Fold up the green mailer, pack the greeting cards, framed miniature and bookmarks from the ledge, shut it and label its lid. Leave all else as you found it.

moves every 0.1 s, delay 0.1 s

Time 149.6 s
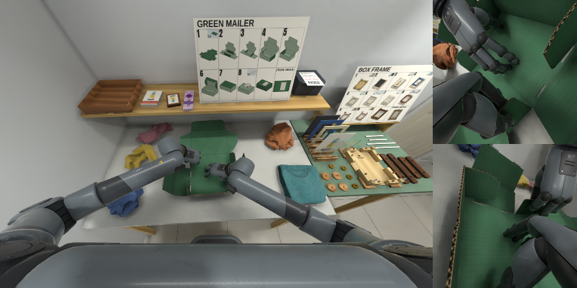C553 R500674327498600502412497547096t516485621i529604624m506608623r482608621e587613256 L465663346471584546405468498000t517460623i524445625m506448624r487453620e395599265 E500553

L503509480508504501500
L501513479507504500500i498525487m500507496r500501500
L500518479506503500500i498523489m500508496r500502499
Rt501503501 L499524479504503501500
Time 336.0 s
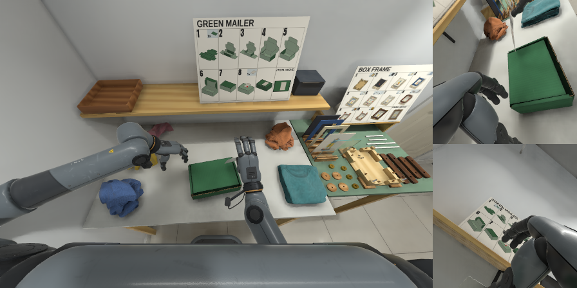C553 R518615331489538592495407537076t517500624i528592625m506592625r483592621e562611197 L456635326490599489419485443075t517499624i528408625m506408625r483408621e377573257 E500553

R470500499500496500500 L508504494499503501500
R469500498500496500500 L508503494499503500500
R470500498500496501500t499500500 L509503493498503500500
R472501499500497501500 L509503493498502501500
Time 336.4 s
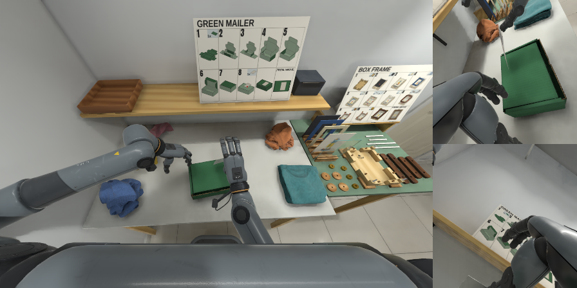C553 R505615330483538591493407537076t517500624i528592625m506592625r483592621e558612199 L459636323489599487416484447075t517499624i528408625m506408625r483408621e378576258 E500553

R483500500500498500500
L502501499
L500500500
hold
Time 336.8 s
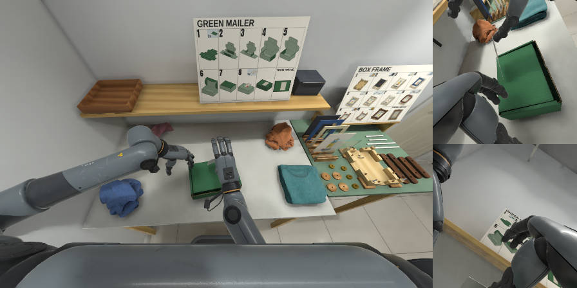C553 R500615330482538591492407537076t516500624i528592625m506592625r483592621e556613200 L461637322488598487416482448075t517499624i528408625m506408625r483408621e379577259 E500553

hold
hold
Rt501500500
R501500499 L500500501
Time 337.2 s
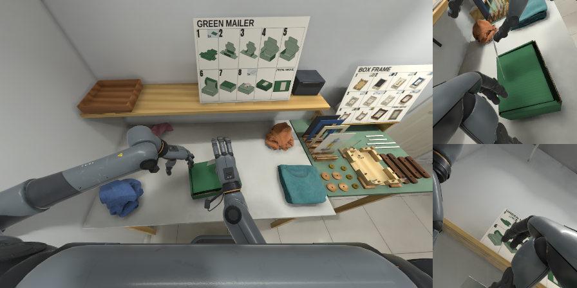C553 R500615330482538591492407537076t516500624i528592625m506592625r483592621e556613200 L461637322488598487416483448075t517499624i528408625m506408625r483408621e379577259 E500553

hold
Rt500499500 L501499500
hold
hold
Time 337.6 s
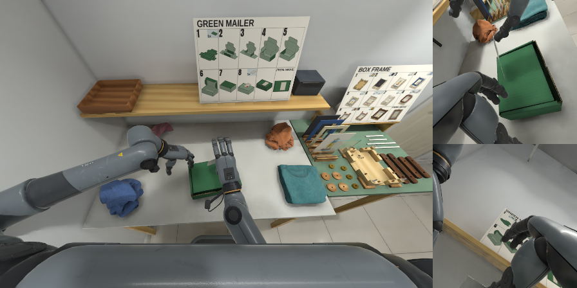C553 R500615330482538591492407537077t517499624i528592625m506592625r483592621e556613200 L461637323488598487416483448075t517499624i528408625m506408625r483408621e379577259 E500553

hold
hold
hold
R500502503500503500500t500501500
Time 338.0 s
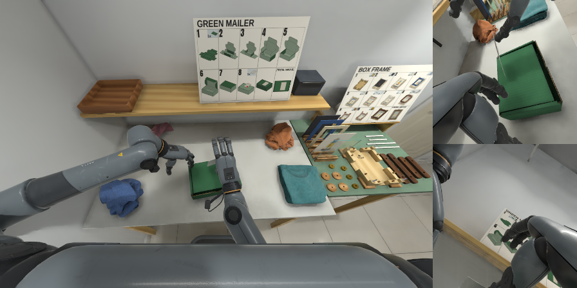C553 R500615330482538591492407537077t517499624i528592625m506592625r483592621e556613200 L461637323488598487416483448075t517499624i528408625m506408625r483408621e379577259 E500553

R500505506500506500500
R500506507500507500500
R500507507500507500500
R499507507500507500500
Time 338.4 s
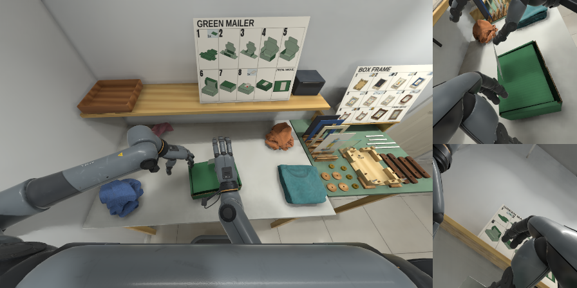C553 R501618332491538592496407538076t517500624i528592625m506592625r483592621e551614201 L461637323488598487416483448075t517499624i528408625m506408625r483408621e379577259 E500553

R499506507500506500500t499500500
R500504504500504500500
hold
hold
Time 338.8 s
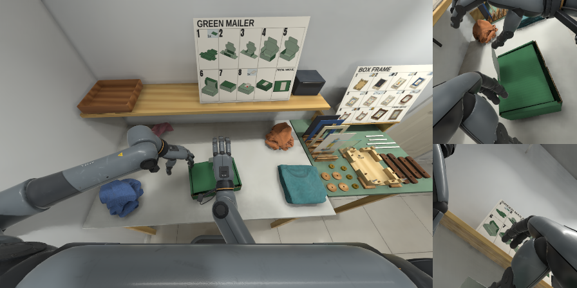C553 R501620334496538593498407538076t516500624i528592625m506592625r483592621e548615203 L461637323488598487416483448075t517499624i528408625m506408625r483408621e379577259 E500553

hold
R500500500
hold
R499501499
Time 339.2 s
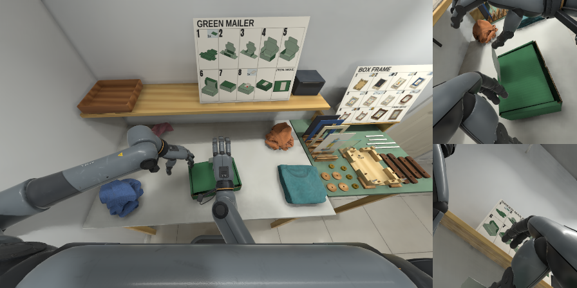C553 R501620334496538593498407538076t516500624i528592625m506592625r483592621e548615203 L461637323488598487416483448075t517499624i528408625m506408625r483408621e379577259 E500553

R498502497
R498503496t501500499e506501501 L500500500
R499504498
R500506497t501499500
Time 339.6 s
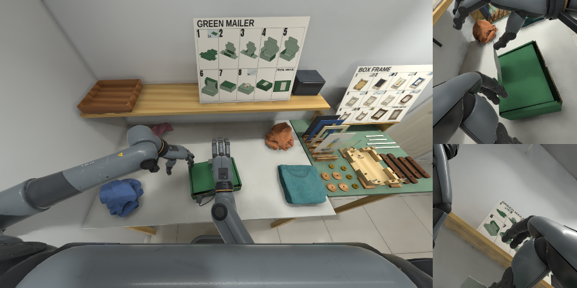C553 R500621333496538593498407538076t517500623i528592625m506592625r483592621e550615204 L461637323488598487416483448075t517499624i528408625m506408625r483408621e379577259 E500553

R502508492
R503510486
R503511483e518498495
R504513482e521498497
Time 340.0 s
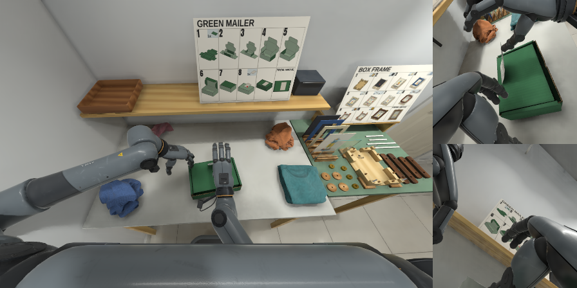C553 R501625328496538593498407538077t517499623i528592625m506592625r483592621e555614202 L461637323488598487416483448075t517499624i528408625m506408625r483408621e379577259 E500553

R505516481
R505519481t499501500
R503521482
R503522485 L511504502
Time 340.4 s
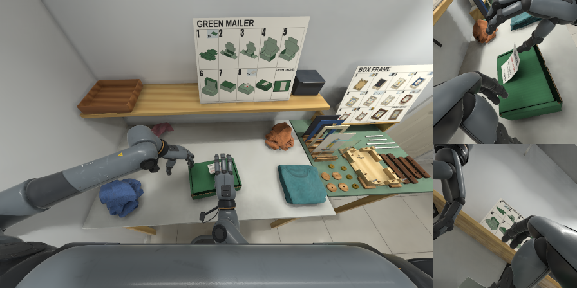C553 R503633320496538593498407538076t517499623i528592625m506592625r483592621e563613201 L461637323488598487416483448075t517499624i528408625m506408625r483408621e379577259 E500553

R503523487 L532511506
R503523489 L547516510
R504522492 L551519512500501500500
R503516495 L549521511
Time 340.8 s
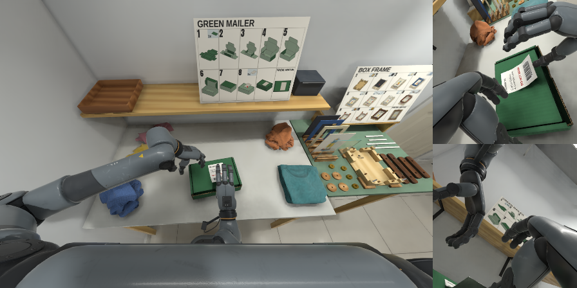C553 R504642315496538593498407538076t517500623i528592625m506592625r483592621e565613202 L478643326488598486416482449075t517499624i528408625m506408625r483408621e390589269 E500553

R501508497 L546524508
L533522503
L516516500
R499500500 L503512499
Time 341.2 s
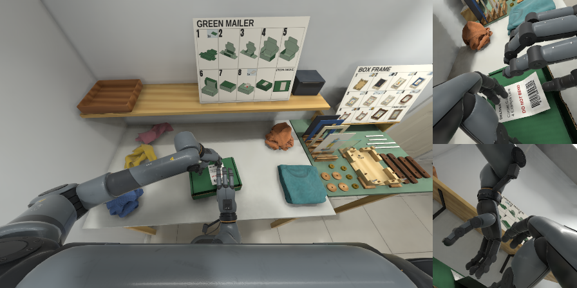C553 R504645314496538593498407538076t516500623i528592625m506592625r483592621e565613202 L492652328487598486416482449075t517499624i528408625m506408625r483408621e401597275 E500553

Rt500502500 L499511498
L499509498
hold
hold
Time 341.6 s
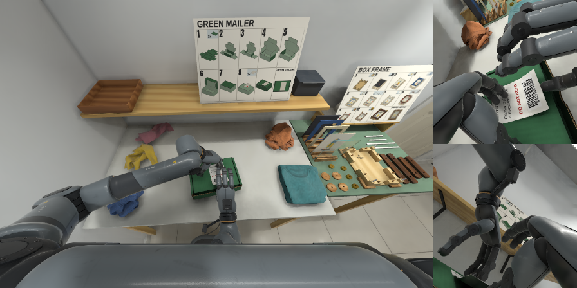C553 R504645314496538593498407538074t517501623i528592625m506592625r483592621e566614203 L492654329489599488416484449074t517499624i528408625m506409624r483408621e402598275 E500553

hold
Lm500498501
hold
R501500497 Lm500497502
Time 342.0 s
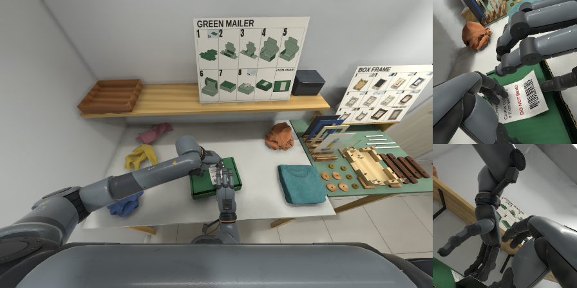C553 R504645314496538593498407538074t517501623i528592625m506592625r483592621e566614203 L492654329489599488416484448074t517499624i528408625m506409624r483408621e402598274 E500553

R502499491
R503499486
R502499485 Lm500496501
R502500485e508495494 Lm500496501
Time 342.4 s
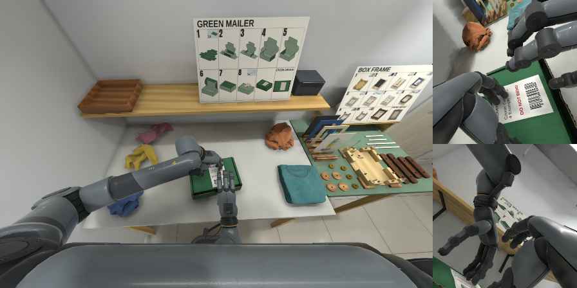C553 R505644309496538593498407538074t517501623i528592625m506592625r483592621e567611200 L492654329489599488416485448074t517499624i528408625m506409624r483408621e402598274 E500553

R503500485 L499506499
R503500489 Lm500496501
R502500495 Lm500495501
hold
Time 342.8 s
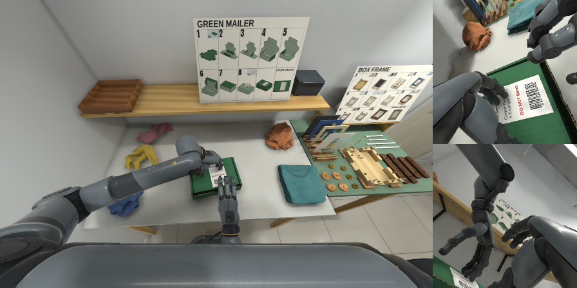C553 R506644304496538593498407538074t517501623i528592625m506592625r483592621e570610198 L492654329489599488416485448074t517499624i528408625m506409624r483408621e402598274 E500553

Lm500494501
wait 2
Lm500493501
R500500502
hold
Lm500492501
hold
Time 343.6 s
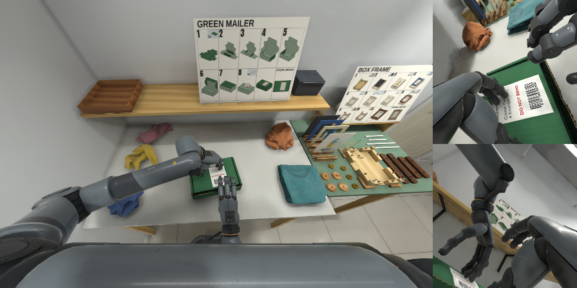C553 R506644305496538593498407538074t517501623i528592625m506592625r483592621e570610198 L492654329489599488416485448074t517499624i528408625m506409624r483408621e402598274 E500553

hold
R516484505 L499497497m500491501
R531469510500501500500t500499500m500501500 L500489493
R538465513500502500500 L504490484m500496501
R539468515500502500500t500498500i500502500m500502500r500502500 L505497474m500505500
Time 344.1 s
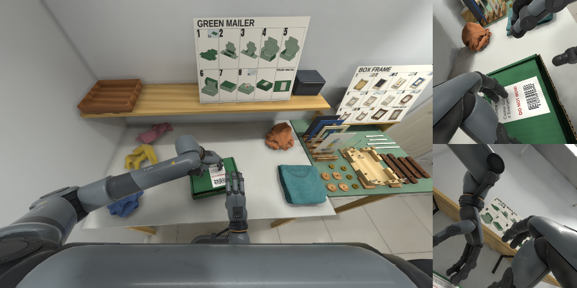C553 R517634308497538592499407538075t516501623i528592625m506593625r483592621e575605192 L493651325488598487416483449079t517499624i528408625m506401625r483408621e401598273 E500553

R540474518499502500500 L503505479m500507499
R541479521499503500500t500498500i500502500m500502500r500502500e509492495 L501510490
R543482523499503500500t500498500i500502500m500502500r500502500e508494497 L500512498
R544483523499503500500t500498500i500502500m500502500e504495497 L500511500
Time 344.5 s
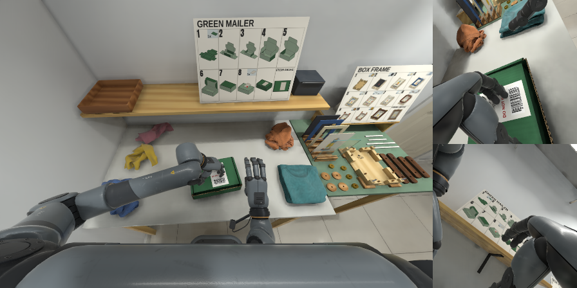C553 R535624317500539592500408539080t516499623i528595625m506595625r483595621e579601190 L494654319488598487416483449075t517499624i528408625m506408624r483408621e401600270 E500553

R545482522499503500500t500498500i500502500m500502500r500503500e499496496
R541483520499503500500i500502500m500502500e496500497 L498505499
R525489513e496501499 L499497497m500497502
Re497501499 L500490494m500497502
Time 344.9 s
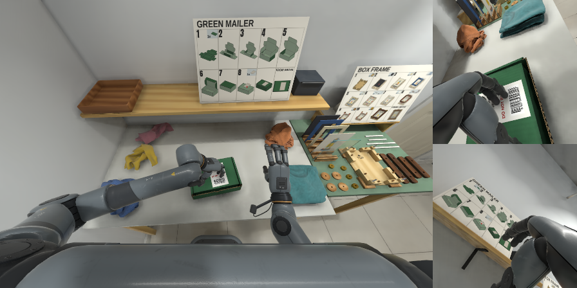C553 R550618325503541591501409541084t516497623i528597625m506597625r483598621e579600189 L494654319488599487416483449075t517499624i528408625m506408624r483408621e400600270 E500553

L503491485
L504497478
R500500499500501500500 L503504482m500501499
L501509492
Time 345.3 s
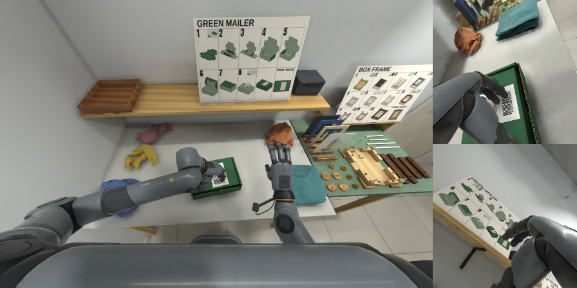C553 R551617325504541591502409541084t516497623i528597625m506597625r483598621e578600189 L495652312488598487416483449075t517499624i528408625m506407625r483408621e399601267 E500553

L500512499
L500511500
L499508499
hold
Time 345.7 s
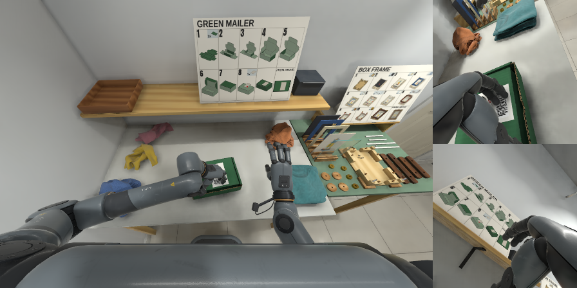C553 R551618325504541591502409541084t516497623i528597625m506597625r483598621e578600189 L496655312489599488416484449074t517499624i528408625m506410623r483408621e400602266 E500553

L498507499m500497502r500499500
R500500501 Lm500496502
hold
Lm500494502
L497503499
L493487502497499502500m500493503
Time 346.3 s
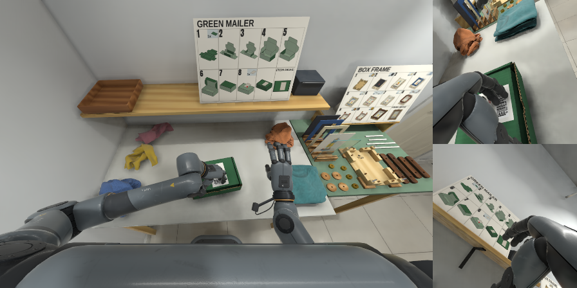C553 R551618325504541591502409541084t516497623i528597625m506597625r483598621e578600189 L496655312489599489416485449074t517499624i528408625m506410624r483408621e399602266 E500553

L487470506497497502500t500501500i500499500m500493502r500499500
L476466513498493503500m500499500
L464474517498490504500t500502500i500498500m500501499r500498500
L458483520497488504500t500501500m500502499
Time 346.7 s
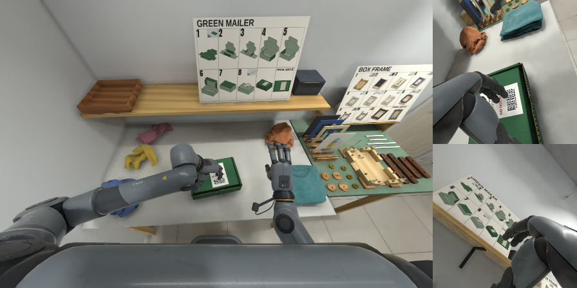C553 R551618325504541591502409541084t516497623i528597625m506597625r483598621e578600188 L487644315487598485420481443078t517500624i528407625m506404626r483407621e393595267 E500553

L456488522497487504500t500501500i500498500m500500499r500498500
L457490522497486505500
L458490523498486505500t500502500i500498500m500498500r500498500
L458490523498487505500m500499500
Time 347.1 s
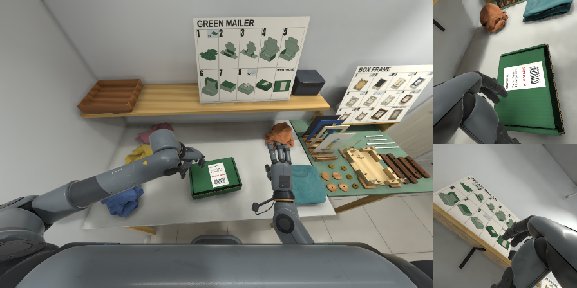C553 R551617325504541591502409541084t516497623i528597625m506597625r483598621e578600188 L469638324485596478434474429080t516501624i528405625m506405625r483405621e387587264 E500553

L457489523497487504500t500502500i500498500m500498500r500498500
L456489523497486504500
L458491522498487504500
L474495513499492503500
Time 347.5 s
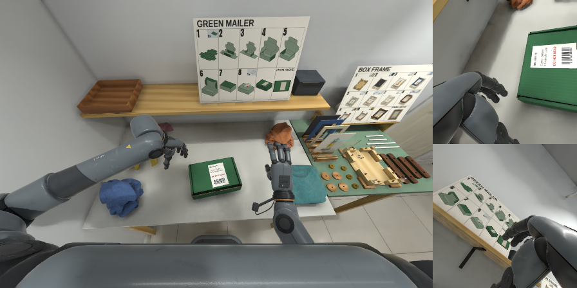C553 R551618325504541591502409541084t516497623i528597625m506597625r483598621e578600188 L450634334484594471451467419085t516504624i528403625m506403625r483403621e382581263 E500553

L491498504
hold
L501500500
hold
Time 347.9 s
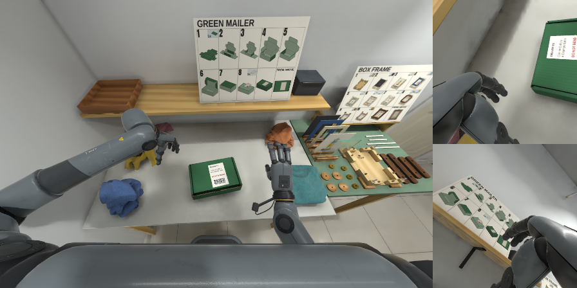C553 R551618325504541591502409541084t516497623i528597625m506597625r483598621e578600188 L446633336484594470456466417085t516504624i528403625m506403625r483403621e382580263 E500553

hold
hold
hold
hold
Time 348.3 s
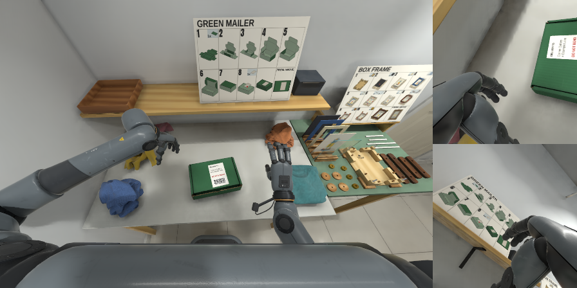C553 R551618325504541591502409541084t516497623i528597625m506597625r483598621e578600188 L446633336484594470456466417085t516504624i528403625m506403625r483403621e382580263 E500553

hold
hold
hold
hold
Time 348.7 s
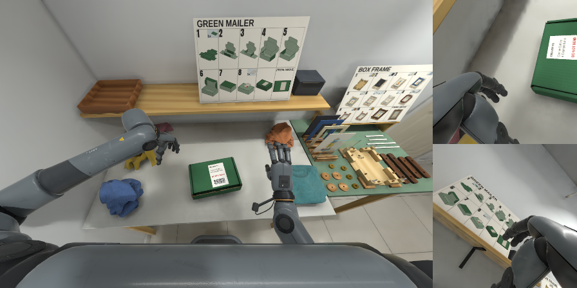C553 R551618325504541591502409541084t516497623i528597625m506597625r483598621e578600188 L446633336484594470456466417085t516504624i528403625m506403625r483403621e382580264 E500553

done
